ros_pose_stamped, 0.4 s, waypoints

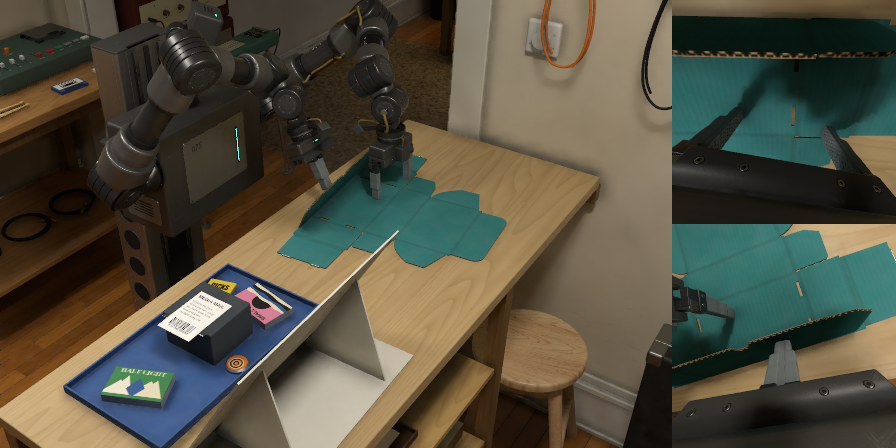R 437 38 910, 45 0 -89, 0 -100 0, 0. L 527 186 865, 6 -1 -100, 11 99 0, 110. Base. Camera 1380 -1245 1879, -48 67 -56, 82 57 -1
right_pose: {position: {x: 0.4372, y: 0.0382, z: 0.9097}, orientation: {x: 0.973, y: -0.001, z: 0.232, w: 0.000}}
right_gripper: {position: 0.0000}
left_pose: {position: {x: 0.5270, y: 0.1862, z: 0.8653}, orientation: {x: 0.053, y: 0.998, z: -0.002, w: 0.030}}
left_gripper: {position: 0.1100}
base: {forward: 0.0000, left: 0.0000, turn_left: 0.000}

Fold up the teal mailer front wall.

right_pose: {position: {x: 0.4639, y: 0.0409, z: 0.8946}, orientation: {x: 0.972, y: -0.001, z: 0.234, w: -0.001}}
left_pose: {position: {x: 0.5265, y: 0.1859, z: 0.8582}, orientation: {x: 0.055, y: 0.998, z: -0.002, w: 0.027}}
base: {forward: 0.0001, left: 0.0000, turn_left: 0.000}
